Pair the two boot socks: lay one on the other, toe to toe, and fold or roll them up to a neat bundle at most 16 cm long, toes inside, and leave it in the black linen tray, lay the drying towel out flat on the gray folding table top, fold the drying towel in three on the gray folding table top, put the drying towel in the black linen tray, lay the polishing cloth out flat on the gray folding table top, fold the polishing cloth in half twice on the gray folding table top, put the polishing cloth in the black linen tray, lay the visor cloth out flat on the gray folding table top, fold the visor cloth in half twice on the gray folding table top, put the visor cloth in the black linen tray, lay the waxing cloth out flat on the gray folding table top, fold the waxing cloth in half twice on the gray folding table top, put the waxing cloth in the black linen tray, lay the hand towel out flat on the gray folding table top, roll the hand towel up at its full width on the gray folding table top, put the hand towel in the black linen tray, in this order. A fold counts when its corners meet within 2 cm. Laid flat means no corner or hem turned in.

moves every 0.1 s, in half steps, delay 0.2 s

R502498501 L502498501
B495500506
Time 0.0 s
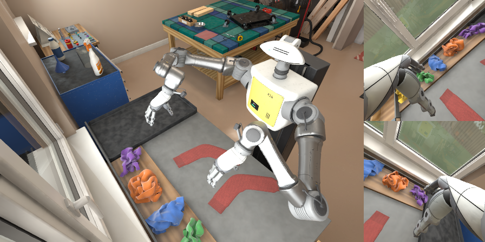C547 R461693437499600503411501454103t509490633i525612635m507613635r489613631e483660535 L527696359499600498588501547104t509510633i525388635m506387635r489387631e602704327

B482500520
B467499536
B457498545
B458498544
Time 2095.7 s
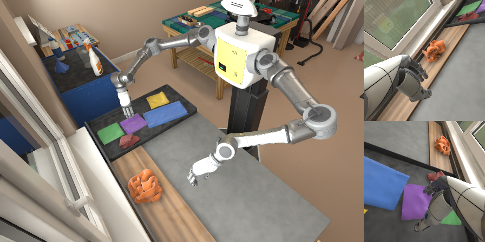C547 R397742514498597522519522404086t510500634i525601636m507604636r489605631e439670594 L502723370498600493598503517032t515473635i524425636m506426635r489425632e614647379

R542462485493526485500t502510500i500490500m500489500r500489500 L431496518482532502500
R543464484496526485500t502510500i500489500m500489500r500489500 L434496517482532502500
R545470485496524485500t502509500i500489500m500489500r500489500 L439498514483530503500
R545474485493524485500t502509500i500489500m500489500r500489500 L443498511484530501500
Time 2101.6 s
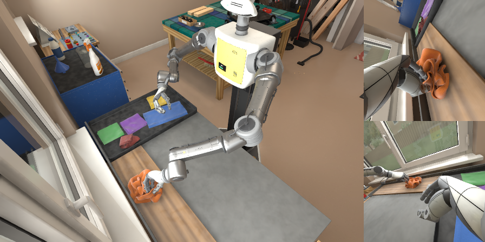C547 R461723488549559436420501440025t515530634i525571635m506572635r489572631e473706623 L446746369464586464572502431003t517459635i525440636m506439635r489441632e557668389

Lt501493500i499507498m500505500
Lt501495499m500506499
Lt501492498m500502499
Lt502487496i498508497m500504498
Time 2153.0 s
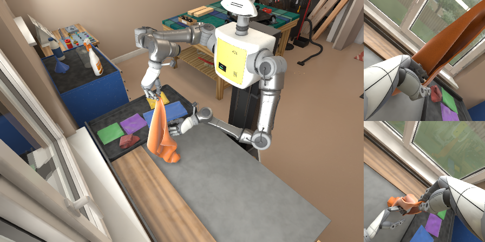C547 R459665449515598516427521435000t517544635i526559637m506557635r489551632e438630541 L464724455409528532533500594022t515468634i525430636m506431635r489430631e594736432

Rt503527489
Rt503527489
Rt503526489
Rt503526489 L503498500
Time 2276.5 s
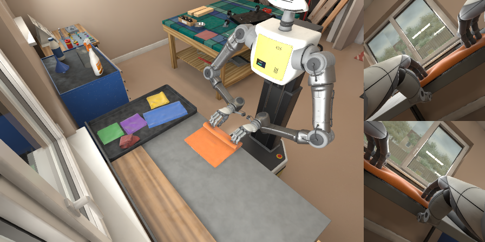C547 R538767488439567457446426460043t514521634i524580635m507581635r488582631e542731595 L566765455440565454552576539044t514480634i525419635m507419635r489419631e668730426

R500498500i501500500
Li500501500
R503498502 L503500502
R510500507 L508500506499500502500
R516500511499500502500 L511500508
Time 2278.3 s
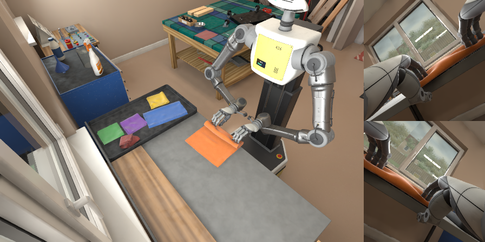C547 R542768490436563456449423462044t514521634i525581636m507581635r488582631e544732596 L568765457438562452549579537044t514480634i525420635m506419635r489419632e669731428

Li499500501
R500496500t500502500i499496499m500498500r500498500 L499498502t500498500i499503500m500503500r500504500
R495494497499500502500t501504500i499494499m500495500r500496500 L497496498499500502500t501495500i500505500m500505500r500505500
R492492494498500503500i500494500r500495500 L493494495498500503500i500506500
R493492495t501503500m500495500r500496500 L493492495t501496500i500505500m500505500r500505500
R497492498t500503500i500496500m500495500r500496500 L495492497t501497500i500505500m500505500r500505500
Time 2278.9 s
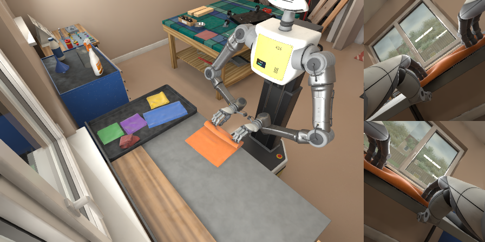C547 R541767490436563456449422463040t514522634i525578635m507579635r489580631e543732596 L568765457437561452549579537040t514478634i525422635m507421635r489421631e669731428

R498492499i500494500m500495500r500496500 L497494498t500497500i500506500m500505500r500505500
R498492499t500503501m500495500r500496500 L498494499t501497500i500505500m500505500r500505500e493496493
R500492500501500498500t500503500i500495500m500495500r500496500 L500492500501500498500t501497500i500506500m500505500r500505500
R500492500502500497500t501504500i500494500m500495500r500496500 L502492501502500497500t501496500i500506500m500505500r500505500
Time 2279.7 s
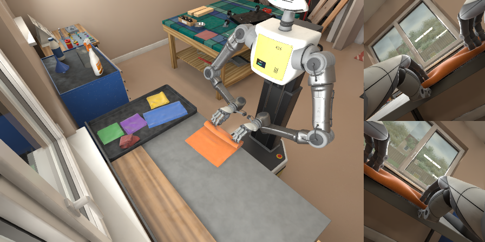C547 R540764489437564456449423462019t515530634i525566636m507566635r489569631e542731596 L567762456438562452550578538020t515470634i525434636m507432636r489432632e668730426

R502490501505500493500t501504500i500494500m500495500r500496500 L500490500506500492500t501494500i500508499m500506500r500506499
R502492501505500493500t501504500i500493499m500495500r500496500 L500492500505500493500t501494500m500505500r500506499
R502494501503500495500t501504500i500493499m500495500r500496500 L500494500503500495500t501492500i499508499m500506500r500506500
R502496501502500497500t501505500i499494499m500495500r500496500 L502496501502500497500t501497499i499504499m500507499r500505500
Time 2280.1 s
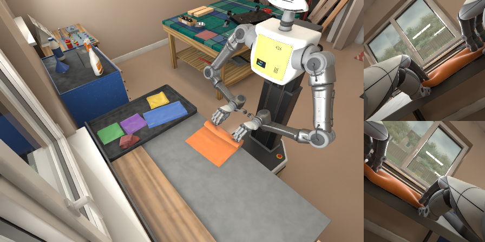C547 R540763489440568458445427459008t516535634i525559636m507560635r489564631e542731597 L567760456441567455554574540012t516467635i526440636m507438636r489439632e669730426

Rt501505500m500495500r500496500 Lm500507499r500506500
Rt501506500m500495500r500496500 Lm499508498r500505499
Rt501507500r500495500 Lt502488498i499505498m499503498
Rt501505499m500498499r500495500 Lt502483497i498508498m499503498
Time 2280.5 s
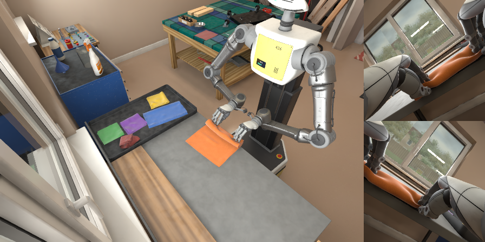C547 R540762489442571460443430458001t516538635i525554636m507555636r489559631e542731597 L567759456443569456556572542011t515469636i526442637m507442637r489445632e669729425

Rt501511497i499494498m499495498r500495500 Lt503479495i498510497m500504497
Rt502515495i498491497m499494497 Lt502481495
Rt502517495m499493497r500498500 Lt502481495m500506497
Rt502517495 Lt502480494i497510496
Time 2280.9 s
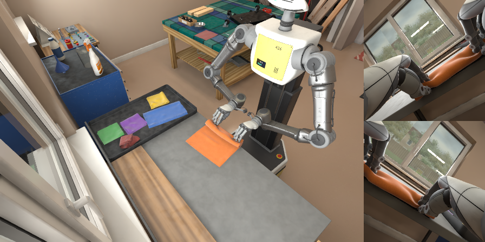C547 R540762489442571460443430458000t516538636i525554636m507554637r489554631e542731597 L567759456443569456556572541008t516467636i526443637m506442637r489447632e669729425

Rt502517495 Lt502480494m499506497
Rt502517495 Lt502480494
Rt502517495 Lt502481494
R500496500502500497500t502518494i497491496 L500498500502500497500t502480494m500507497
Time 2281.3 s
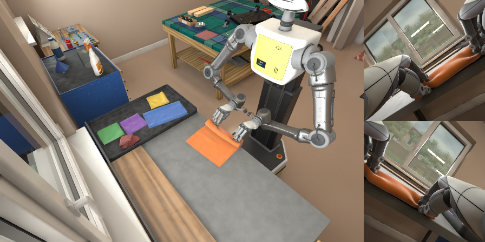C547 R540762489442571460443430458000t516539636i526553635m506553637r489552631e542731597 L567759456443569456555572542007t516466636i526443636m507442636r489447632e669729425

R497490498506500492500t502518494 L498494499506498492500t502480494
R493484495509500487500t502518494e485492497 L496486495509498487500t502480494
R490478493514498480500t502518494 L493480493515498481500t502480494
R488472489518498478500t502517494 L490478490519498477500t502480494e486492485
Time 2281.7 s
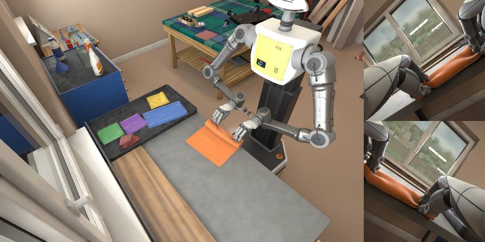C547 R540761489445574462440433456000t517539635i526554636m506553637r489552631e542730597 L566759456446573458558569544007t516466636i526443636m507443636r489447632e669729425

R486474488519498477500t502517494 L490480490518500474500t502480494
R485476487518500474500t502517494 L490482490517500475500t502480494
R485480487518500474500t502517494 L490484490517498475500t502480494m499506497
R485482487519498477500t502518494e472488471 L486484488517498475500t503479494
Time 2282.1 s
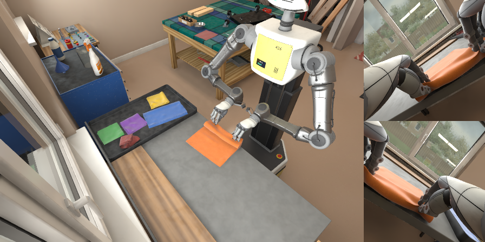C547 R538757487459587472431450447000t517539635i525554635m506553637r489552631e538728595 L564755454460586468568551552006t516466636i525444636m507443636r489448631e667728423

R483482486519498477500t502518494 L486486488520498475500t503479494
R483482483519498477500t502518494 L485488487520498475500t503479494e461490485
R483484483519498477500t502518494 L485490487517498475500t503479494
R483488483519498477500t502518494 L485490487517498475500t503479494i498509497
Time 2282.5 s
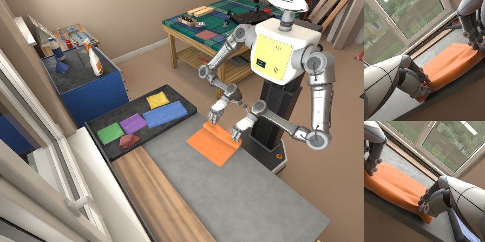C547 R535754484476596484424472441000t517539635i525553635m506553637r489552631e532726590 L562753451476595481575530559006t516467636i525445636m507444636r489448631e662727421

R483490483520498475500t502518494e469478461 L485490487517498475500t503479494
R481492482520498475500t502518494 L485492487518498474500t503479494
R481492482519498477500t502518494 L485494487520498475500t503478494
R481492482519498477500t502518494 L483494486519498477500t503478494i498508497
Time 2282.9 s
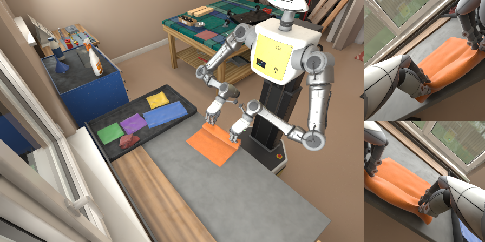C547 R532752481494600499422494437000t517539635i525553635m506553637r489552631e527723582 L559752448494600494578508563006t515467636i525446636m507444635r489448631e654725418

R479492481519498477500t502518494 L486494485519498477500t503478494e459484486
R477496481519498477500t502518494 L484496484519496477500t503477493m499506498
R478496482519498477500t502518494 L484498484519496477500t503477493
R479498481519498477500t502518495e478474458 L483498486519498477500t503477493
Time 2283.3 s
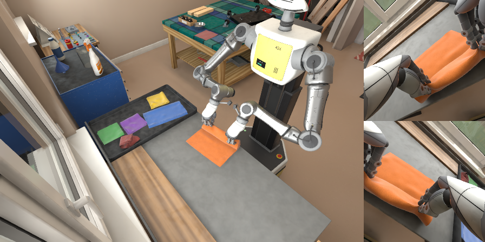C547 R528751477511599513424517437000t517539635i525553635m506553636r489552631e522719573 L556751445512599509576485563006t515468636i525447635m507444635r489448631e646722416

R478502480518498478500t502518494 L483498486518498478500t503477493i498508497
R478504480517498480500t502518494 L483500483518498478500t503477493
R478508480515498481500t502518494 L481504482517498480500t503476493e461480490
R478508480515498481500t502518494 L483504483515498481500t503476493e462468478
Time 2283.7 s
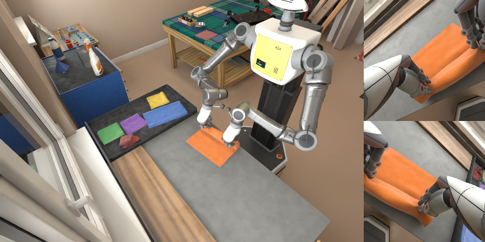C547 R524751474527592527430538440000t516539636i525553635m506552636r489552631e517714564 L552752442528593523570464561005t515468636i526448635m506445635r489448631e638719414

R479510481514498483500t502518494 L484504484514498483500t503476493i497507497e464466478
R479510481512498486500t502518494 L486506485513498485500t503476493
R481514482511498488500t502518494 L486508485511496488500t503476493
R483514486509498491500t502518494 L488508486509496491500t503477493
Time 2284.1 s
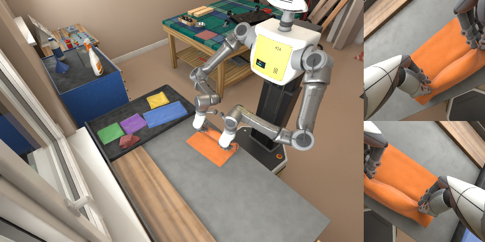C547 R520753470539584538437554444000t516539636i525553635m506552636r489552631e515710555 L549753439540585534563448557005t515468636i525448635m506445635r489448631e631714411

R487512491505498493500t502518494 L491506491505498493500t503477493
R493508495503500495500t502518494 L495504497503500495500t503477493
Rt502518494m500495497 Lt503477493
Rt502518494 Lt503477493
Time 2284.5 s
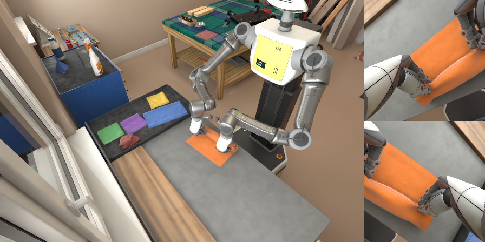C547 R517756467544578544442562447000t516539636i525553635m506552636r489552631e515708548 L546755436545580540559440555005t515467636i525447635m506445635r489448631e627712411

Rt502518494 Lt503477493
Rt502518494 Lt503477493
R498500499t502518494 L500500500t503477493
R493502495t502518494 L495502494t503477493
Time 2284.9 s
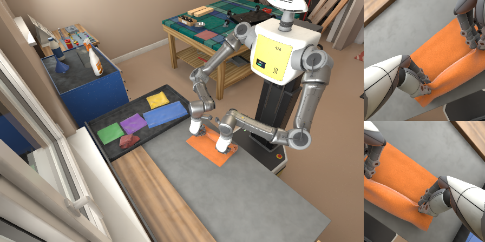C547 R517756467544578544442562447000t517539636i525553635m506552636r489552631e515707548 L546755436545580540558440554005t515467636i525447635m506445635r489448631e626712411

R493502493t502518494 L493500493t503477493
Rt502518494 L495498497t503477493
R500498500t502518494 Lt503477493
Rt502518494 L502498501t503477493
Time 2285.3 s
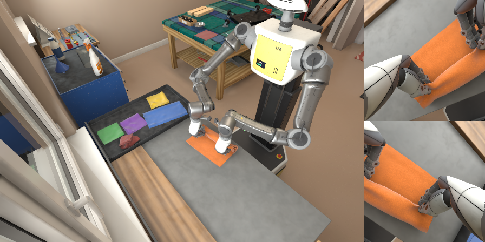C547 R515757465544578544442562447000t517539636i525553635m506552636r489552631e515707546 L545755435545580540558440554005t515467636i525447635m506445635r489448631e626711411

Rt502518494 Lt503477493
R500498500499500502500t502516495i498493498m500497498r500502500 L500498500499500502500t503479494i498506498m500503499r500499501
R498496499497500505500t500504498i500505501m500508500r500509501 L497496498497500505500t501491497i500494501m500493500r499490501
R495494497491500509500t498489499i501518502m500518501r500521501 L493494495491500509500t499505498i501480501m500480501r500480501
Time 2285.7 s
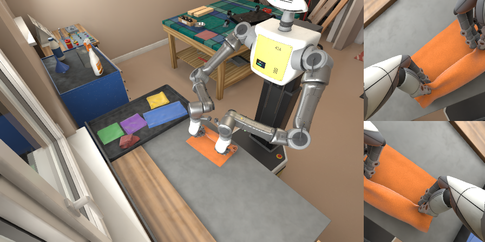C547 R515757465544578544442562447000t517539636i525553635m506552636r489552631e515707546 L545755435545580540559440554005t515467636i525447635m506445635r489448631e626711411

R490494493485500514500t497482499i500524500m500528502r500525501 L490492493487500515500t498511498i500477500m500478500r500476501
R489492492481500521500t497481499i500521499m500520499r500516500 L489490492481500521500t498515499i499480499m500482499r500485499
R490490490477500526500t498490499i499512498r500510499 L490490490477500526500t499509500i499489499m500492499r500490499
R491492491475500529500i499504499 L491492491476500527500
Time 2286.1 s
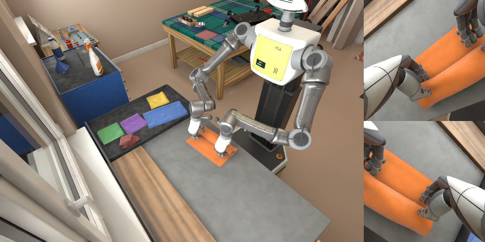C547 R513756463538585537438553443029t515528635i526572636m507575638r489574632e515707548 L543754433538586534563449559031t515473634i525427636m506425636r489426633e627711410

R492494494475500529500 L496494492476500527500i500499500
R495494497476500527500 L496494495476500527500t500499500i500501500
R497496498477500526500e508514535 L497496498476500527500i500501500e524508500
R500498500481500521500 L500498500481500521500
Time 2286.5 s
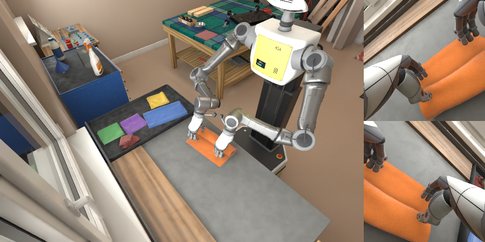C547 R510755461519596521429528435042t514522634i525580635m507580635r489580631e516711555 L540753430520596517571474566043t514479634i525420636m506420635r489420632e632713410

L502500501490500510500
R502500501496500502500
R500498500
hold
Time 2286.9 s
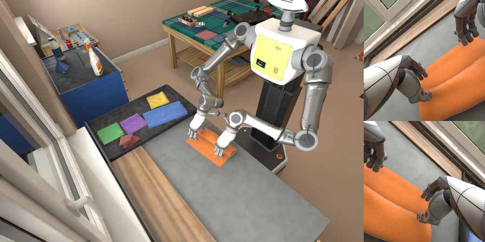C547 R509755460508599511427513433042t514521634i525580635m507580635r489580631e517713561 L540753430509599506573490568042t514478634i525420636m506420635r489420632e636714410

hold
R507492507498500503500 L504490505498500503500
R513486516495502507500 L508484510495502507500
R522484525493502510500 L517484517491502509500
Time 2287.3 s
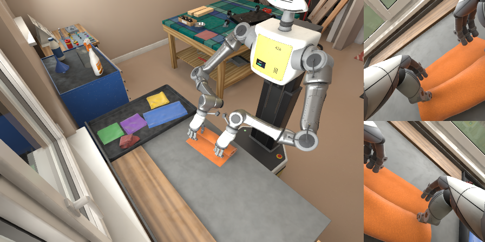C547 R509755460508599510427512433042t514521634i525580635m507580635r489580631e517713561 L540753430509599506573490568042t514478634i525420636m506420635r489420632e636714410

R528484529490502510500 L524486522489502512500
R534490531490502510500 L529492528490502510500
R539496532493500510500 L534498531493500507500
R539502532494500508500e513514531 L537500531495500507500
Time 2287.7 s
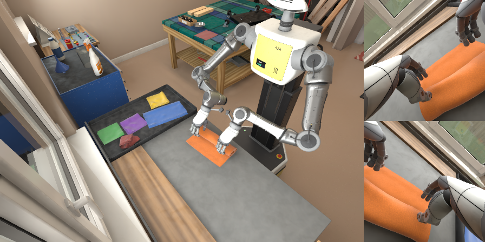C547 R514752465501600504425503434042t514521634i525580635m507580635r489580631e519716566 L543750433501600500574499567042t514478634i525420636m506420635r489420632e640716410

R537504531495500507500 L535502530495500507500e524512507
R534506529495500504500 L529506528494500505500
R529510525498500503500 L524512524495500504500
R521518519499500502500 L519518518
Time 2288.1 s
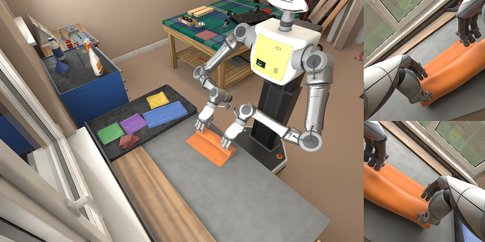C547 R521752471495600499425496434042t514521634i525580635m507580635r489580631e522719574 L550750440496600495574506567042t514478634i525420636m506420635r489420632e645719413

R514522515499500502500 L515524513499500502500
R509528509 L509526509
R508528506 L507526507
R510518507 L508518506
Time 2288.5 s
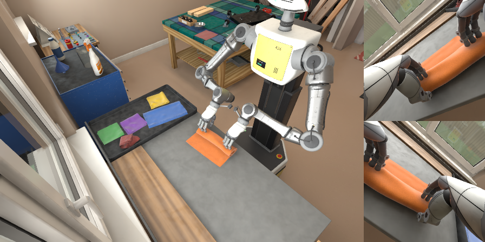C547 R525757474494600498425494434042t514521634i525580635m507580635r489580631e525722578 L553754443494600493574509567042t514478634i525420636m506420635r489420632e649722415

R515508510 L511508508500502500500
R519504515500502500500 L516504511m500501500e508498496
R523502519i500500501 L521502515501502498500
R526502518500504500500 L523502516500502500500
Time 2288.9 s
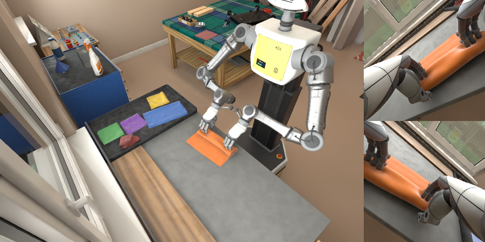C547 R527760476493600497425493434042t514521634i525580635m506580635r489580631e528724580 L555757444494600493575509566042t514478634i525420636m506419635r489420632e651723417

R525502520499504502500e512508511 L523504516499504502500m500502500
R525502520498504503500m500499500 L521504515498504503500
R525504520497502505500 L521504515498504503500i500502500
R526504518497504505500 L521506515498502503500
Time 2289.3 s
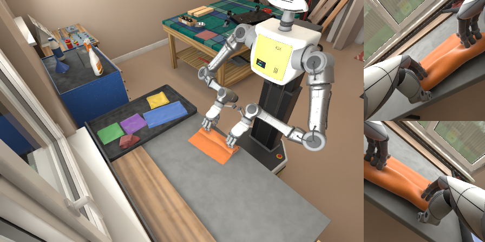C547 R532760480492600496424492436042t514521634i525580636m507580635r489580631e531726583 L559757447492599492576511564042t514478634i525420636m507420635r489420632e654724417

R526504518495504507500 L521506515497502505500i500502499r500500499
R523504519492504511500 L520506514492504511500m500502500
R522506518486502517500i500499499 L520508514486504517500e529504508
R522508518482502522500m500498500e524508532 L520512514483502520500
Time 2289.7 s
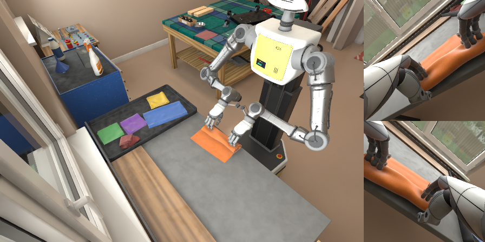C547 R536761483487599493423485438042t514521634i525580636m507580635r489580631e535729586 L563758450488599489576517562042t514478634i525420635m507420635r489420631e658725418

R522512518483502525500 L518512513481502523500
R519512515483502525500 L516514511483502525500r499500501
R518514513481502523500 L516514509482502526500r499501501e528504510
R515512510480502525500m500499500 L514514508482502526500i501502501
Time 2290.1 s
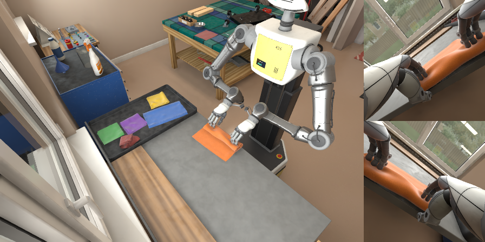C547 R540762486471594481426466442042t514521634i525580635m507579635r489580631e540731593 L566759453472593476573537557042t514478634i525420635m507420636r489419631e664726420

R513512509482502526500i500499500e517506514 L511514508483502525500
R510512510480502525500 L510512507483502525500
R509514509480502525500m500499500 L508512506482502526500r500502500
R507512507482502526500i500498500r500499500 L509512504482502526500
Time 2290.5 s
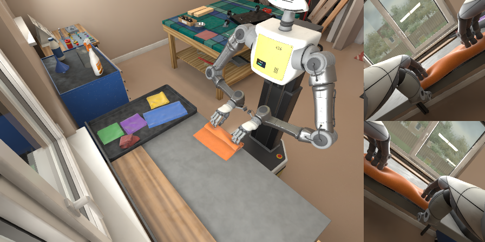C547 R541764487454584469433445450042t514521634i525580635m507580636r489581631e546733597 L568761454455582465565557550042t514478634i526420636m507420636r488419632e670728423

R507512505483500525500 L508512503483500525500i499502499m500502499r501502500e497506508
R507510505486500520500 L505510503486500520500
R502506504488500514500 L502508504490500515500r501501499
R502504504 Lr500501499
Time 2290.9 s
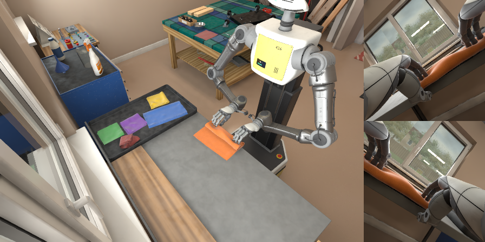C547 R542766488440569459445428459042t514521634i525580635m507580636r489581631e548734598 L569763455441567455554574541042t514478634i525420636m507420635r489420632e671729425

Ri500498500 L502502501
R502502501500500500500
R500500500i500497500r501499500 Lm499502500
Rm500499499
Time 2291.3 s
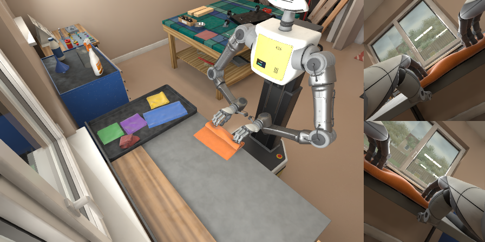C547 R542766488437565456448424462042t514521634i525580635m507580636r489581631e549734598 L569764455438563453550578538042t514478634i525420635m507420635r489420631e670730426

R505502503499500502500 L502502501499500502500i500503500
R510502507 L503502500498500503500
R507502507499500502500r499499500
hold
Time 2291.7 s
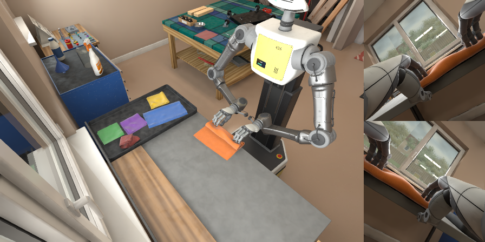C547 R543766488437564456449423462042t514521634i525579636m507580635r490580631e549734598 L569764455438562453549578538041t514478634i525420635m506420635r489420631e670730426

Rm499499500
Rr500499499 Lm501501500r499500501
R500498500t500501500i499496499m500498500r500497500 Lt500498500i500504500m501503500r500501500
R495496497499500502500t501504501i500494500m500496501r500495500 L500498500499500502500t501495500i500506500m500505500r500505500
R492496494e488496489 L500496500t501495500m500506500
